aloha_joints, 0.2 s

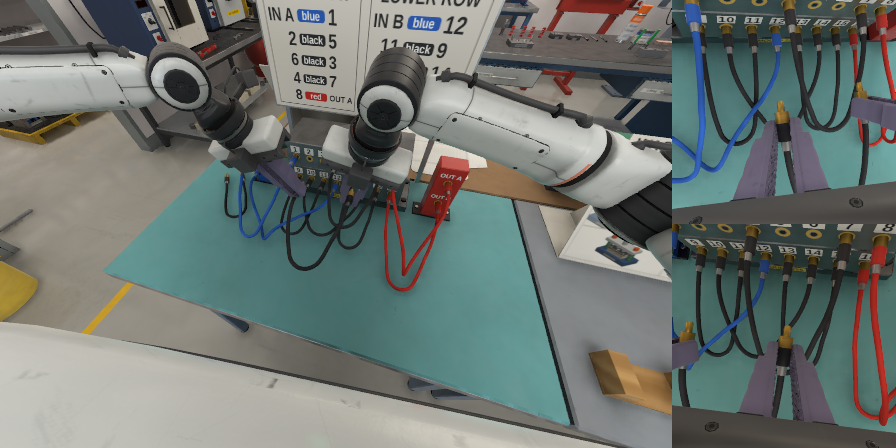R joints 85 13 -77 98 70 -90 89, 484 43 1023, 30 17 -94, -9 -98 -20, 15. L joints 110 56 -109 113 100 -58 51, 484 162 1028, 25 -37 -90, -10 -93 36, 15. Torso joints 404. Base. Head 10 52. Camera 144 13 1366, 61 11 -79, 17 -98 0
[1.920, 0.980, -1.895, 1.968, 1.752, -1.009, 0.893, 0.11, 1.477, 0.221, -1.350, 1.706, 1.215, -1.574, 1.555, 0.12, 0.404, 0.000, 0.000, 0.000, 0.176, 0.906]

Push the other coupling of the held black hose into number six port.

[1.916, 0.877, -1.887, 1.865, 1.733, -1.048, 0.892, 0.00, 1.482, 0.231, -1.333, 1.635, 1.225, -1.556, 1.485, 0.00, 0.404, 0.000, 0.000, 0.000, 0.175, 0.905]
